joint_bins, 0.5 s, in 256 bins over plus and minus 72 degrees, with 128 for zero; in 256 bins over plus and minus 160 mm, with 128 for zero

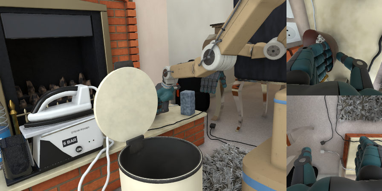R joints 50 15 69 15 -101 -81, 661 -243 152, 0 0 -100, 0 100 0, 156, tips 0 -96 181, 43 93 184, 14 93 184, -14 93 184, -43 93 184. L joints 52 6 48 2 -49 10, 790 166 75, 52 -3 -85, -85 5 -53, 12, tips 0 19 178, 43 -18 183, 14 -18 183, -14 -18 183, -43 -18 183. Torso joints 139. Camera -122 925 443, 79 -57 -23, -60 -80 -7

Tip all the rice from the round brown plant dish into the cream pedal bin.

128 128 128 128 128 128 255 128 128 128 128 128 128 128 128 128 128 128 128 128 128 128 128 128 127 128 128 128 0 128 127 128 128 128 128 128 128 128 128 128 128 128 128 128 128
